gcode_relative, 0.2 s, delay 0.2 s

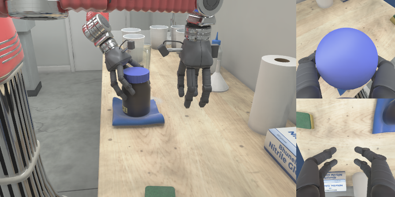R 643 -359 1071, 0 0 -100, 3 100 0, 45, tips 19 -30 147, 18 30 147, -18 30 147, -18 -31 147. L 523 -139 1006, 50 -39 -77, -61 -79 0, 82, tips 19 50 147, 18 -48 147, -18 -50 147, -18 52 147. Camera 443 -933 1353, 14 89 -44, 99 -15 1

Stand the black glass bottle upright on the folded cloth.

T2 G91 G1 X0.0 Y0.0 Z0.0 A0.0 B0.0 C0.0 S84.1
T2 M100 (thumb) 0.0 4.0 0.0
T2 M100 (index) 0.0 -6.3 0.0
T2 M100 (middle) 0.0 -6.1 0.0
T2 M100 (ring) 0.0 6.5 0.0
